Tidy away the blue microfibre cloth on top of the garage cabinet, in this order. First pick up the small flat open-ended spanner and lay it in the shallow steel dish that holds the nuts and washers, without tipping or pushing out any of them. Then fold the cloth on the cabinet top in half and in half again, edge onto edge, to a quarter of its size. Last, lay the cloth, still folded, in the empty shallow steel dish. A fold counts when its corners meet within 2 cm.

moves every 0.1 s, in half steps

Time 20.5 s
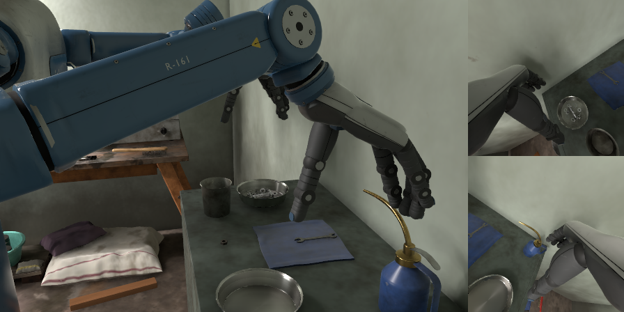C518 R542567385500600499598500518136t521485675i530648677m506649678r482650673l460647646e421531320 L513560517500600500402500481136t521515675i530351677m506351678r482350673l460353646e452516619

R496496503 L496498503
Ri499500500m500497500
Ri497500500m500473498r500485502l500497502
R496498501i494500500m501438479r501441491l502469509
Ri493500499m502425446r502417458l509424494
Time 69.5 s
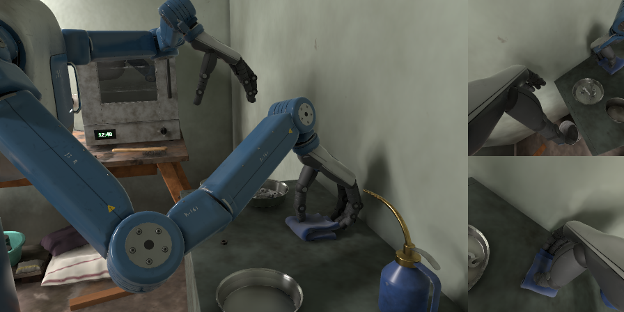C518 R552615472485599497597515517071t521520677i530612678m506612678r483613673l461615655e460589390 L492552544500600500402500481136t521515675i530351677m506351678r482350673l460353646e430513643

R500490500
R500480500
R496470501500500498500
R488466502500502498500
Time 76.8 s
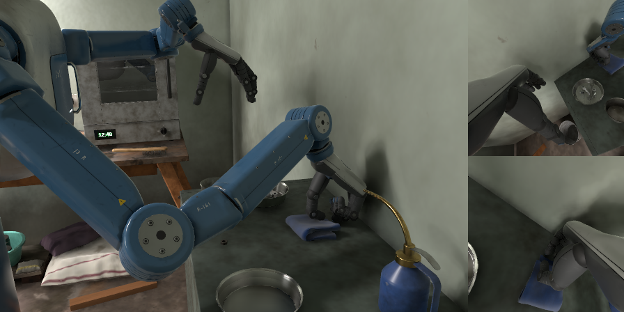C518 R557621474479598497597521515007t525546655i525587656m509562606r486557594l469555585e463588397 L492552544500600500402500481136t521515675i530351677m506351678r482350673l460353646e430513643

R498508498
Rt500501500
R498502500
Ri499500501
hold
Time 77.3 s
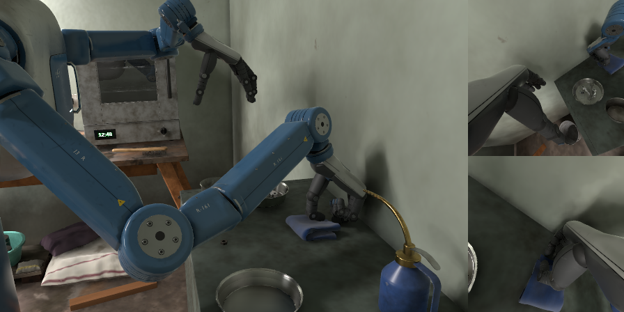C518 R557622474479598497597521515006t524546654i525586656m509562606r486557594l469555585e463588397 L492552544500600500402500481136t521515675i530351677m506351678r482350673l460353646e430513643

Rt500502500i500499500
R496502499t500505500i501496500
R493502497i501495500
R491502498i500495500
R491502498t500498500i500495500
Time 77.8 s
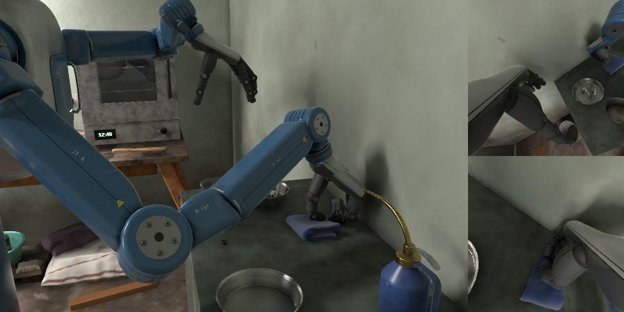C518 R556622474479598497597521515000t524550654i526582657m509562606r486557594l469555585e462589396 L492552544500600500402500481136t521515675i530351677m506351678r482350673l460353646e430513643

Rt500497501i500495500
R493502497i501495500
R491500498i501495500
R489500498i501495499
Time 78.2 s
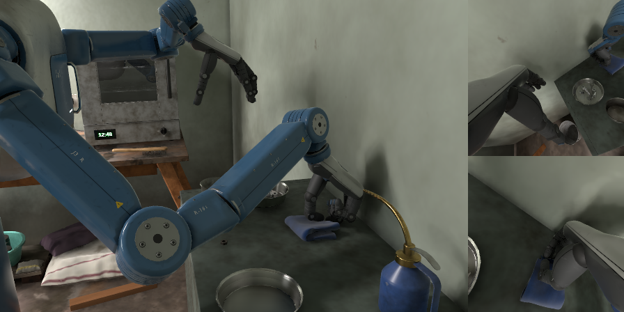C518 R555622474479598497597521515000t524549654i527577657m509561605r486557594l469555585e462589396 L492552544500600500402500481136t521515675i530351677m506351678r482350673l460353646e430513643

Ri500495499
R496502499i500495499
Rt500504499i500497498m500500499r500500499l501500499
Rt501513496i502491494m500500496r500501496l501501497
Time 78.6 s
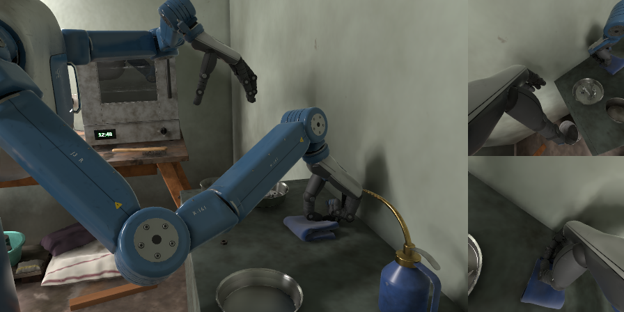C518 R555622474479598497597521515000t524549654i527572656m509561605r486557594l470555585e462589395 L492552544500600500402500481136t521515675i530351677m506351678r482350673l460353646e430513643

Rt502520492i503485490m500500495r500500496l501501496
Rt502519492i503485490m500500495r500500496l501501496
Rt502519492i503484490m500500495r500500496l501501496
R498498498t502519491i503483489m500500496r500500496
